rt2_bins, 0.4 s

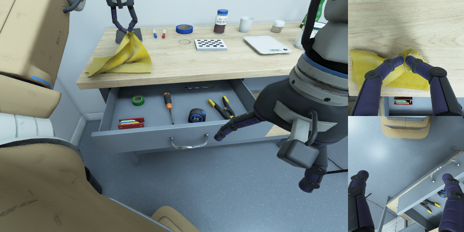R 284 12 258, 0 0 -100, 0 100 0, 126, tips 0 -74 146, 0 74 147. L 514 627 287, 22 25 -94, 74 -68 0, 0, tips 0 6 146, 0 -11 147. Camera 98 52 495, 53 42 -74, 62 -79 0

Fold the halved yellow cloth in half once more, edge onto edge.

0 128 128 128 128 128 128 0 128 128 128 128 128 128 144 140 108 135 120 135 255 128 128 128 128 129 127
